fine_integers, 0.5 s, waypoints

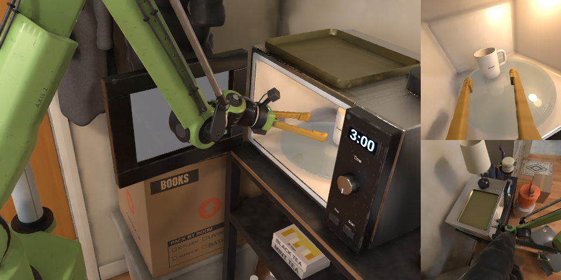R 548 674 67, 82 49 -30, 50 -87 -4, 90. Camera 572 -323 612, -26 81 -53, 95 31 1
54828,67371,6656,-22226,-5579,-16124,9000

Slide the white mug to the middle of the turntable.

55259,68662,6852,-21943,-6466,-16392,9000
